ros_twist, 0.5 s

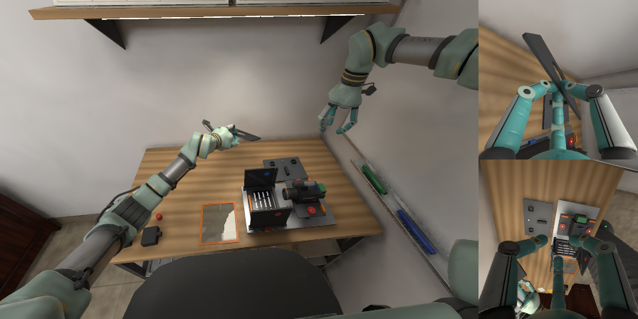R 570 -373 1118, 0 0 -100, -94 34 0, 40, tips 0 -28 147, 24 14 147, -24 14 147. L 715 -49 992, 73 -52 -44, 36 -26 90, 0, tips 0 11 146, 6 -4 145, -4 -4 145. Base. Head -6 46. Camera 108 -10 1470, 69 -7 -72, -10 -100 0

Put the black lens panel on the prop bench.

right_twist: {linear: {x: 0.000, y: 0.000, z: 0.000}, angular: {x: 0.00, y: 0.00, z: 0.00}}
right_gripper: {position: 0.040}
right_thumb: {thumb_x: 0.000, thumb_y: 0.000, thumb_z: 0.000}
right_index: {index_x: 0.000, index_y: 0.000, index_z: 0.000}
right_middle: {middle_x: 0.000, middle_y: 0.000, middle_z: 0.000}
left_twist: {linear: {x: 0.006, y: -0.004, z: -0.006}, angular: {x: -0.02, y: -0.01, z: 0.00}}
left_gripper: {position: 0.017}
left_thumb: {thumb_x: 0.000, thumb_y: 0.000, thumb_z: 0.000}
left_index: {index_x: 0.000, index_y: 0.000, index_z: 0.000}
left_middle: {middle_x: 0.000, middle_y: 0.000, middle_z: 0.000}
cmd_vel: {linear: {x: 0.000, y: 0.000}, angular: {z: 0.000}}
head: {pan: 0.00, tilt: 0.00}
